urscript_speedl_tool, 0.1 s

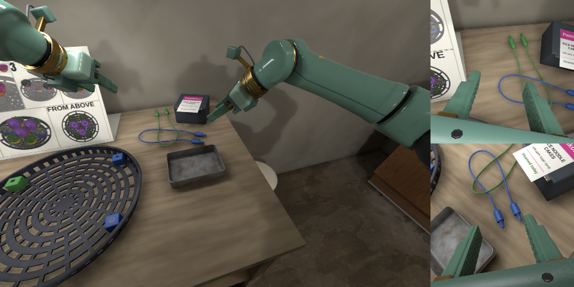R 3 252 418, -65 71 26, 37 0 93, 53. L -296 182 419, 7 73 68, 99 0 -10, 53. Base. Head 5 42. Camera 385, 0 67 74, 100 0 0

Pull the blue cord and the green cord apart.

speedl(in_tool([-0.019, 0.021, 0.077, -0.01, -0.08, 0.04]), a=5) # right
rq_move(148) # right
speedl(in_tool([0.005, 0.054, 0.235, 0.40, -0.19, -0.47]), a=5) # left
rq_move(148) # left
set_base([0.000, 0.000, 0.00])
set_head([0.00, 0.00])
